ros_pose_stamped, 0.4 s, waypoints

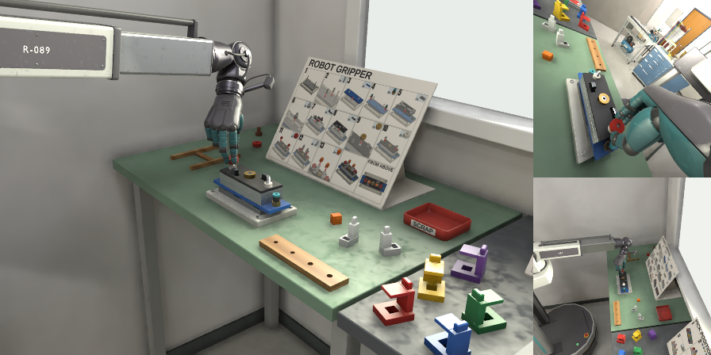R 640 -146 101, 1 -1 -100, -90 -43 0, 20, tips 15 28 122, 23 64 123, 6 63 123, -8 29 64, -17 31 57. Base. Camera -277 -894 529, 75 54 -38, 58 -81 0
pose: {position: {x: 0.6397, y: -0.1456, z: 0.1009}, orientation: {x: 0.845, y: -0.535, z: 0.007, w: 0.003}}
gripper: {position: 0.0203}
thumb: {thumb_x: 0.0146, thumb_y: 0.0279, thumb_z: 0.1223}
index: {index_x: 0.0229, index_y: 0.0636, index_z: 0.1230}
middle: {middle_x: 0.0060, middle_y: 0.0629, middle_z: 0.1228}
ring: {ring_x: -0.0076, ring_y: 0.0286, ring_z: 0.0644}
little: {little_x: -0.0169, little_y: 0.0309, little_z: 0.0567}
base: {forward: 0.0000, left: 0.0000, turn_left: 0.000}

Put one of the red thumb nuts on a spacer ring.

pose: {position: {x: 0.6400, y: -0.1466, z: 0.1036}, orientation: {x: 0.947, y: -0.320, z: 0.003, w: 0.000}}
gripper: {position: 0.0237}
thumb: {thumb_x: 0.0144, thumb_y: 0.0258, thumb_z: 0.1224}
index: {index_x: 0.0228, index_y: 0.0658, index_z: 0.1232}
middle: {middle_x: 0.0060, middle_y: 0.0651, middle_z: 0.1232}
ring: {ring_x: -0.0075, ring_y: 0.0286, ring_z: 0.0637}
little: {little_x: -0.0165, little_y: 0.0310, little_z: 0.0573}
